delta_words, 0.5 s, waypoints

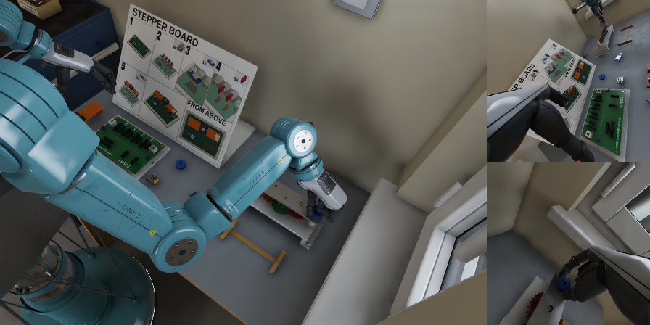R 219 668 350, 0 100 0, 80 0 -60, 4, tips 2 33 124, 28 61 126, 6 44 71. L -346 606 625, 0 100 0, -95 0 -31, 96, tips 15 12 123, 21 -106 124, 4 -106 125. Base. Camera 786, 6 81 58, 100 -7 0

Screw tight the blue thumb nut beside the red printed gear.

R right 0 tipaway 0 close 4t516504498i490494497m500500500
